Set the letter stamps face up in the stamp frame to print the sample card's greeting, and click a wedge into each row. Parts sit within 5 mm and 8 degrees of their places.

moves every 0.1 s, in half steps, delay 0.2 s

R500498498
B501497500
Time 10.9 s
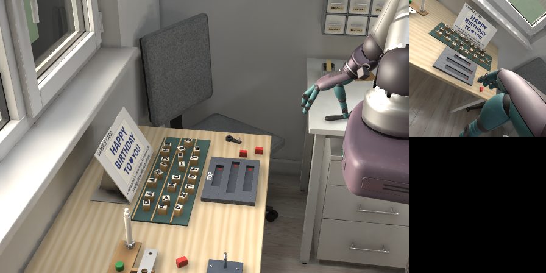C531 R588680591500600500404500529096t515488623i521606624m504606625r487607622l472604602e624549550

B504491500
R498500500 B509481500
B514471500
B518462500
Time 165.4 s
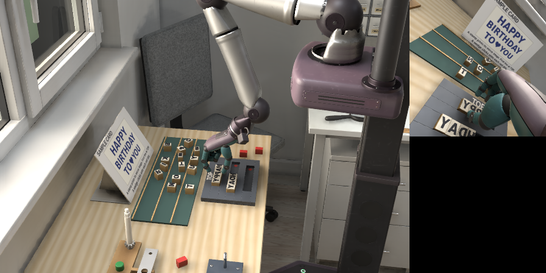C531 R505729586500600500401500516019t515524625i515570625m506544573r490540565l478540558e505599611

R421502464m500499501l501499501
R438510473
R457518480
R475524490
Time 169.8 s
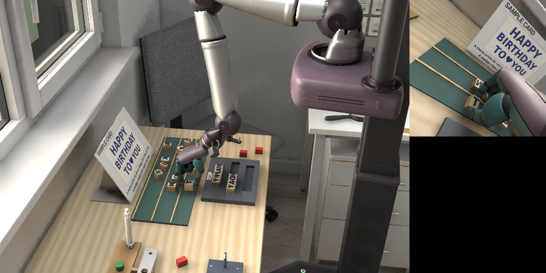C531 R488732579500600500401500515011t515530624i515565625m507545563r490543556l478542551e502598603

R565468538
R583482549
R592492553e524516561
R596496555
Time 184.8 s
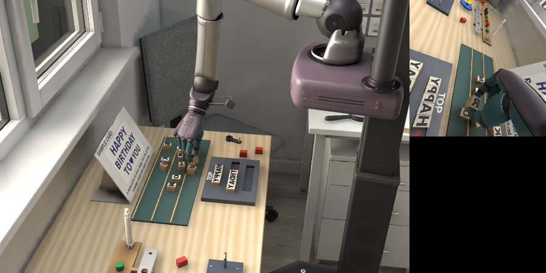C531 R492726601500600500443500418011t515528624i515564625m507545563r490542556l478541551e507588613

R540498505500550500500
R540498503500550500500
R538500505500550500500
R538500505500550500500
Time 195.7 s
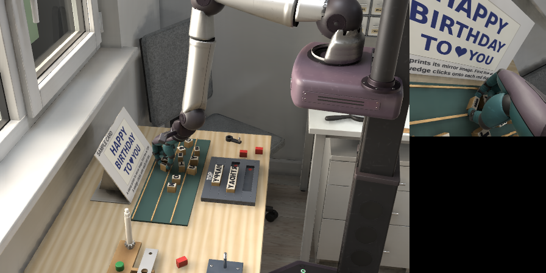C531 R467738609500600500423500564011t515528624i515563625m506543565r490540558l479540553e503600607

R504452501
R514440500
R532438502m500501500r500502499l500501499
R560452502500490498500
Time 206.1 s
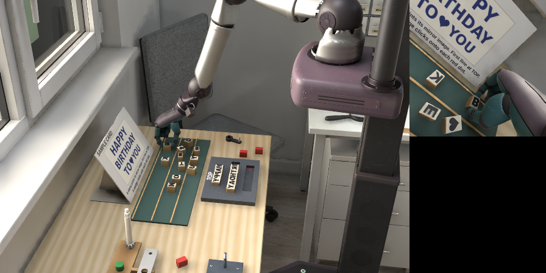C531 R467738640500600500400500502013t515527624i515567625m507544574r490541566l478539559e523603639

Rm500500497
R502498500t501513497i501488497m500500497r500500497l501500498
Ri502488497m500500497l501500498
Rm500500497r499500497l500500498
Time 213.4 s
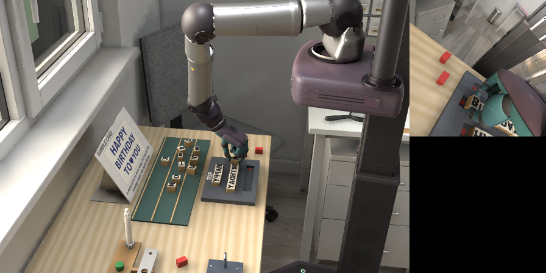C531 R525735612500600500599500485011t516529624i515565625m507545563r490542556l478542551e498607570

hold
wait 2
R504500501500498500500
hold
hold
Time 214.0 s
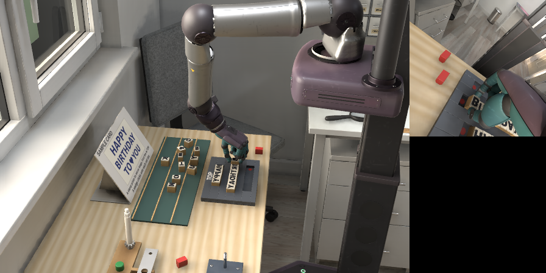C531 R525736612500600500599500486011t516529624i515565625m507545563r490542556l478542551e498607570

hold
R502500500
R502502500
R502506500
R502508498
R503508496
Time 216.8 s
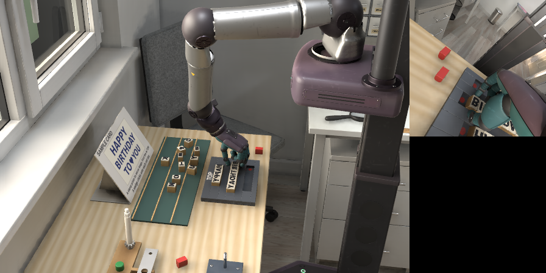C531 R525738611500600500599500486017t515524624i515570625m506543571r490540564l478539557e499609570

R504482501m500501502
R502466500
R500456500500502500500l501500501
R494456497500512500500
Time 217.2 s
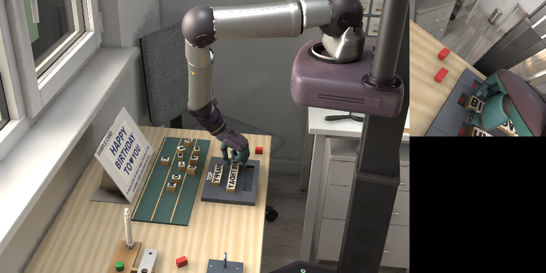C531 R525736611500600500599500486018t515524624i515570625m506543574r490540566l478539559e499607569

R490464496500526500500
R487476494498538500500
R485484493498546500500
R485490493498548500500
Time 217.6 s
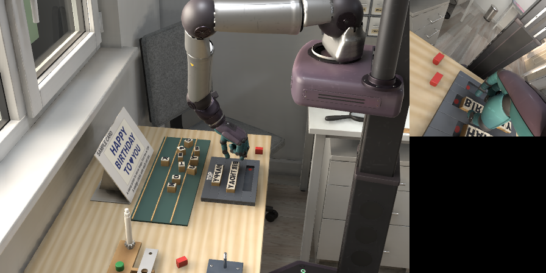C531 R523730610500600500597500476018t515524624i515570625m506543574r490540566l479539560e498602570

R485494493500550500500
R485496491500550500500
R485498491500550500500
R485498491500550500500
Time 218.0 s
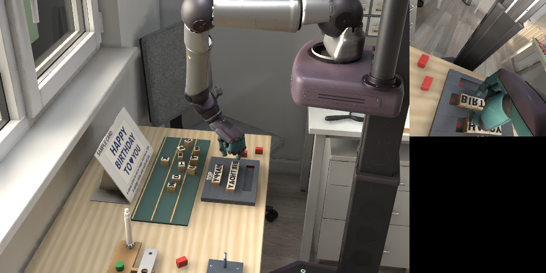C531 R521729609500600500587500451018t515524624i515570625m506543574r490540566l479539560e498601577

R485498491500552500500
R485498491500552502500
R485498491500550502500
R485500491498550502500
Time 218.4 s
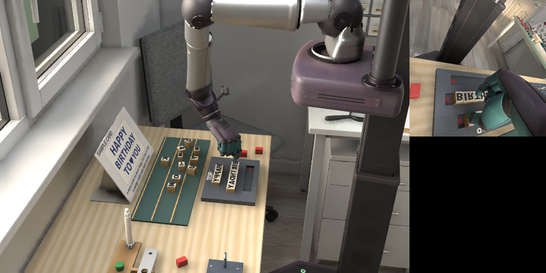C531 R518729607500600501570500429018t515524624i515570625m506543574r490540566l479539560e498600583

R485500493498550500500
R485500493500550500500
R485500493500550500500e507490542
R485498493500550500500
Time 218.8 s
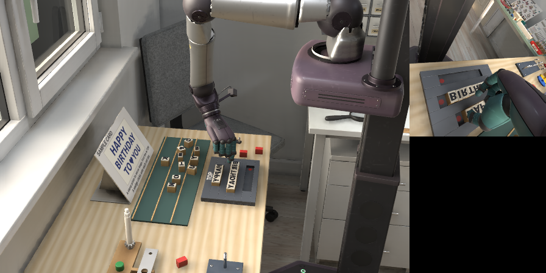C531 R515729606500600500549500413018t515524624i515570625m506543574r490540566l479539560e499599589

R485498493500552502500
R485498493500552502500
R485498491500552502500
R483498491500550500500
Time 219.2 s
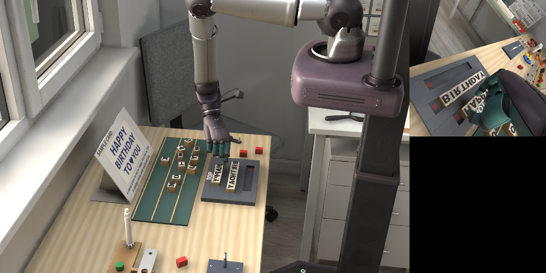C531 R513729604500600500519500402018t515524624i515570625m506543574r490540566l479539560e500597595

R483498491500550500500
R483498491500550500500
R485498491500550502500
R485498491500550502500
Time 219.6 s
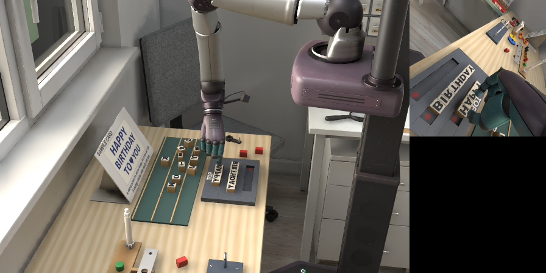C531 R510729603500600500495500400018t515524624i515570625m506543574r490540566l479539560e501596600

R486500489500550500500
R485500491500552500500
R486500489500550500500
R485498491500550500500
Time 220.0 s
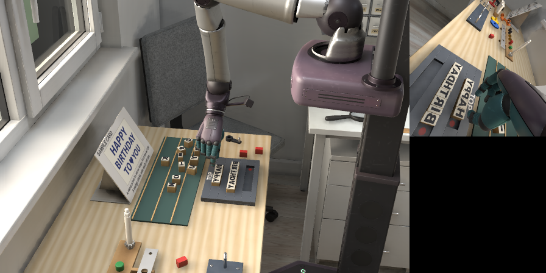C531 R507729601500600500465500406018t515524624i515570625m506543574r490540566l479539560e503594604

R485498491500550500500
R485496491500552502500
R485498491500552502500
R485498491500550502500
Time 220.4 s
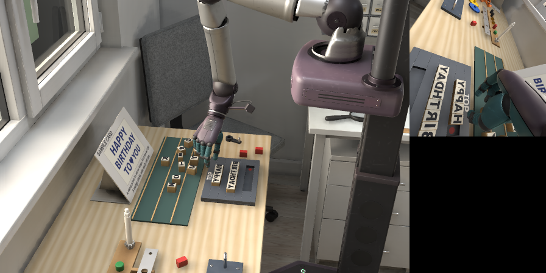C531 R505729600501600500444500417018t515524624i515570625m506543574r490540566l479539560e504592608

R485500491500550500500
R485500491500550500500
R485498491500550500500
R485498491500550500500
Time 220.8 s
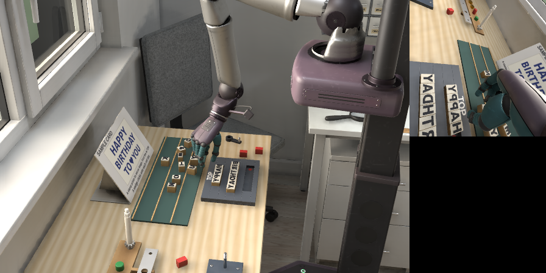C531 R502729599500600500423500436018t515524624i515570625m506543574r490540566l479539560e506591611

R487498494500550500500
R485498491500550500500
R485500491502552500500
R486500489502552500500
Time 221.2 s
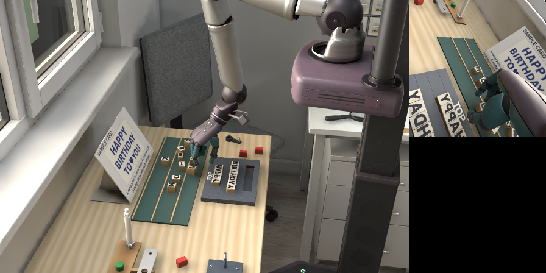C531 R499729598500600499409500459018t515524624i515570625m506543574r490540566l479539560e506591611

R487500492502550500500
R487498492500550500500
R485498491500550500500
R484498489500550500500
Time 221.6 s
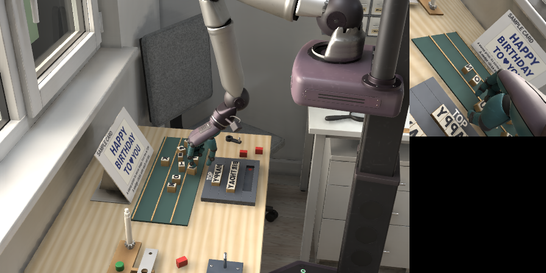C531 R497729596500600500401500486018t515524624i515570625m506543574r490540566l479539560e504592607

R483500491502550500500
R485500491502550500500
R485502491502548500500
R482510489500538500500
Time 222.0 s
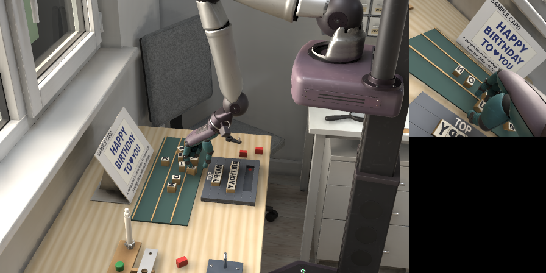C531 R494729595500600500401500513018t515524624i515570625m506543574r490540566l479539560e503592602

R480518486500526500500
R484524489
R491526494
R498520498
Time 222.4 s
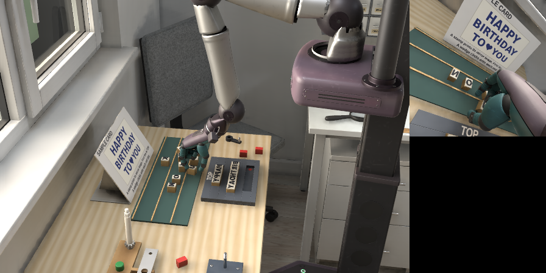C531 R491731593500600500405500530018t515524624i515570625m506543574r490540566l479539560e501594598

hold
hold
hold
hold
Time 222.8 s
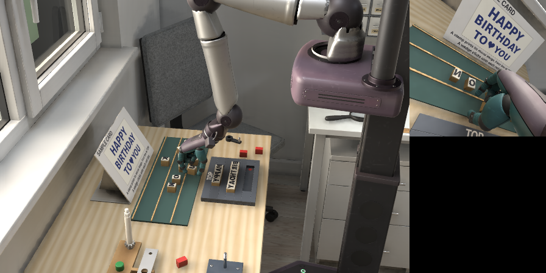C531 R490734592501600500405500531018t515524624i515570625m506543574r490540566l479539560e501597597

R501494504500492502500
R501490506500482502500
R500486510500470500500
R502488513500462500500
R502490514500456500500
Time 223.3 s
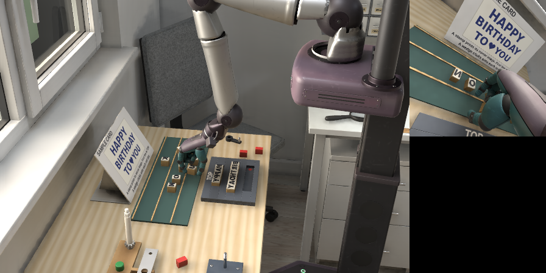C531 R490733593500600500403500524018t515524624i515570625m506543574r490540566l479539560e501596599

R502494514500452500500
R501496516500450500500
R503496517500450500500
R503498517498450500500
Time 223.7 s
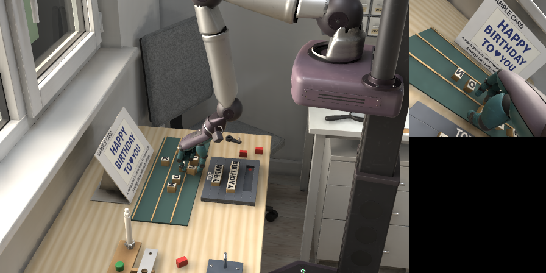C531 R490732595500600500400500499018t515524624i515570625m506543574r490540566l479539560e503594604

R503498517498450500500
R503500517498450500500
R501498518500450500500
R501500518500450500500
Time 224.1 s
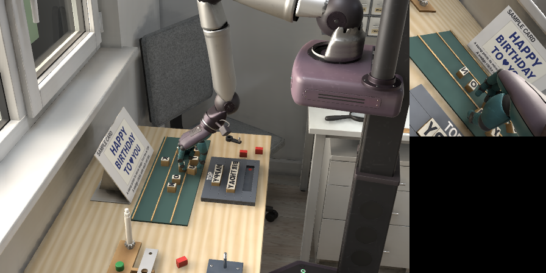C531 R490732597500600500403500475018t515524624i515570625m506543574r490540566l479539560e505593610

R501498518500450500500
R501500516500452500500
R501498516500452500500
R501498516500450500500
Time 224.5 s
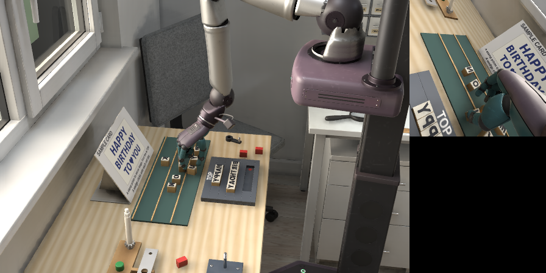C531 R490732600500600500413500450018t515524624i515570625m506543574r490540566l479539560e507592615

R503500517500450500500
R504500515500450500500
R504502515498450500500
R504504515500450500500
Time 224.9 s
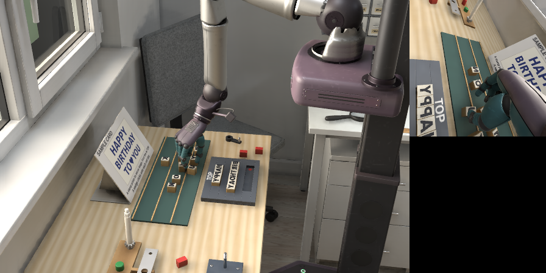C531 R489732602500600500430500429018t515524624i515570625m506543574r490540566l479539560e507593615

R504506513500452500500
R504508511500458500500
R503510509500466500500
R501508506500478500500
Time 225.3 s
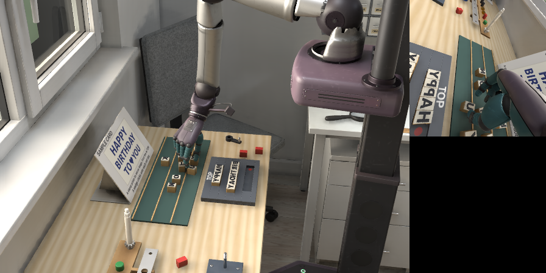C531 R490733605500600500453500412018t515524624i515570625m506543574r490540566l479539560e506595612

R501504504
hold
hold
hold
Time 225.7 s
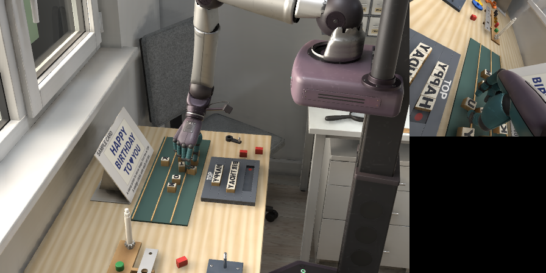C531 R490734605500600500462500408018t515524624i515570625m506543574r490540566l479539560e505597610

R500502498
R501504496
R501508496
R502510498
R502514500
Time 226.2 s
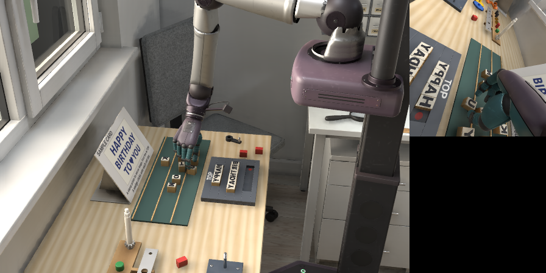C531 R490734605500600500462500407018t515524624i515570625m506543574r490540566l479539560e505598610

R502516500
R502516500
R502512500
R502508500
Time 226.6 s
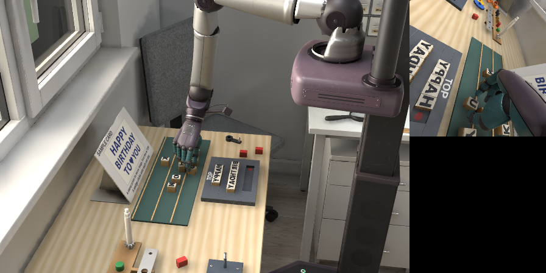C531 R490737605500600500462500407018t515524624i515570625m506543574r490540566l479539560e505600610

hold
hold
Rt500504500i500496500
hold
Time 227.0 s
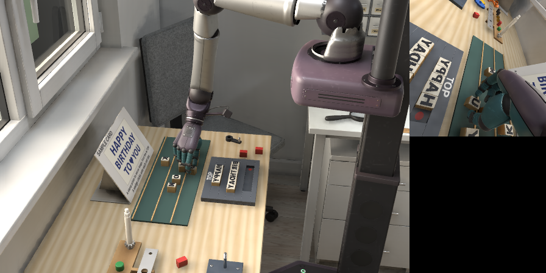C531 R490738605500600500462500407018t515524624i515570625m506543574r490540566l479539560e505602611

Ri500496500
Rt500503500i500496500
Rt500503500i500496500
Ri500496500
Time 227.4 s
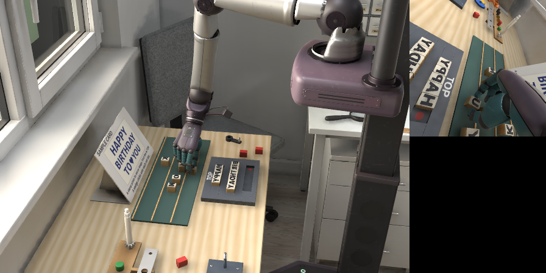C531 R490738605500600500462500407012t515528624i515566625m506543574r490540566l479539560e505602611

Rt500503500i500496500
Rt500503500i500496500
Rt500503500i501495500
Rt500502499i500497499
Rt500507498i501492497m500500498r500500498l500500498
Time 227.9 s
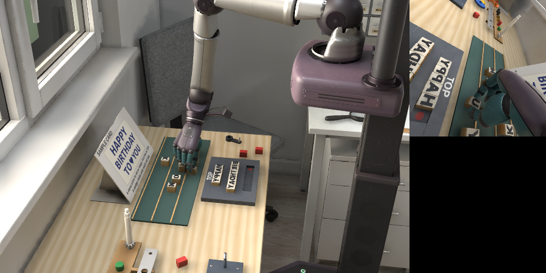C531 R490738605500600500462500407007t515531624i515562626m506543574r490540566l479539560e505602611

Rt501513496i502488495m500500497r500500497
Rt501514496i502488496l501500497
Ri502488496m500500497r500500497l501500497
Rm500500497r500500497
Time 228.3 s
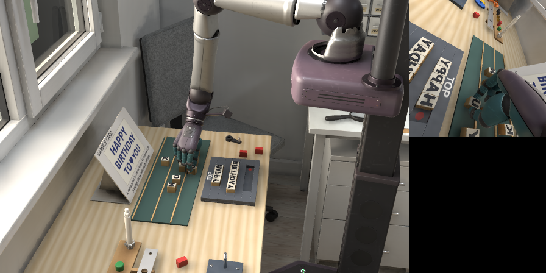C531 R490738605500600500462500407006t515531624i516560625m506544572r490540564l479539558e505602611

Rm500500497l500500498
Rt502513496m500500497r500500497l500500498
hold
Rm500500497r499500497l500501498
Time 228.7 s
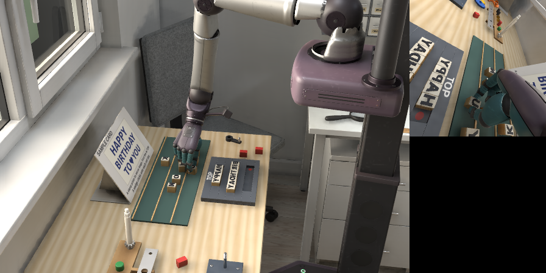C531 R490738605500600500462500407005t515532624i516560625m507544569r491540560l479539555e505602611

R502498500
R500490500m500500497r499501498l500501498
R500480500
R500464500
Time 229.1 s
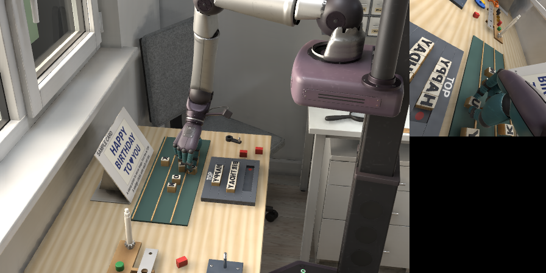C531 R490738605500600500462500407005t515532624i516560625m507544566r490540558l479540553e505601611

R500452500m500501498r500502499l500501499
R512444492
R527442482500498500500
R556454467498492498500
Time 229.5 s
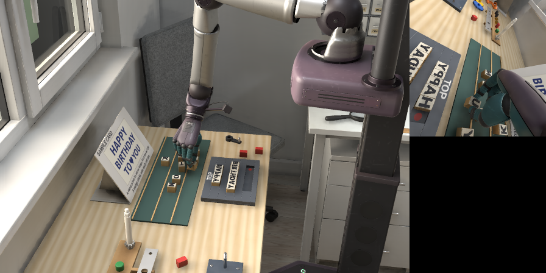C531 R489731605500600500462500407006t515532624i516560625m507545563r490542556l478541551e505595610

R581470455498486498500
R601486444500482500500
R608492439500480500500
R614496439500480500500
